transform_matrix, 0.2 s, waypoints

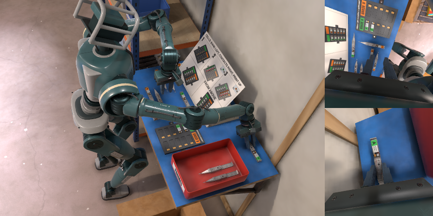R 637 -443 21, 15 -47 -87, -99 -6 -13, 19. L 269 -179 242, 0 0 -100, -100 -5 0, 27. Base. Camera -109 -1103 1378, 23 57 -79, 95 -30 6
right matrix: -0.007 -0.989 0.145 0.637 -0.878 -0.063 -0.475 -0.443 0.479 -0.131 -0.868 0.021; gripper: 0.019
left matrix: 0.046 -0.999 -0.003 0.269 -0.999 -0.046 -0.003 -0.179 0.003 0.003 -1.000 0.242; gripper: 0.027
base: 0.000 0.000 0.000

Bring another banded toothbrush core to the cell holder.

right matrix: -0.007 -0.989 0.145 0.635 -0.878 -0.063 -0.475 -0.444 0.479 -0.131 -0.868 0.038; gripper: 0.001
